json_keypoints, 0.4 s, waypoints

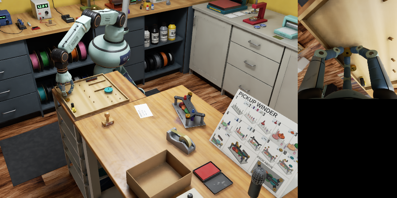R 48 -682 823, 0 0 -100, 100 3 0, 20, tips 0 -19 146, 16 8 146, -15 8 146. Base. Camera 1233 -1785 1824, -40 73 -56, 87 48 1
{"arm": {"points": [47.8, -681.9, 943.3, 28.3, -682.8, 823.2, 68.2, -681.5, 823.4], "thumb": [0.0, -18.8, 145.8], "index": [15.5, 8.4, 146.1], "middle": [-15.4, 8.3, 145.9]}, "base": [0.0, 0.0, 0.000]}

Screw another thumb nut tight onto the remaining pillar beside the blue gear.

{"arm": {"points": [57.6, -666.0, 1016.8, 46.8, -666.9, 896.6, 71.4, -662.4, 897.0], "thumb": [0.0, -9.7, 141.9], "index": [1.7, 1.6, 139.2], "middle": [-1.4, 0.9, 138.9]}, "base": [0.0, 0.2, 0.000]}
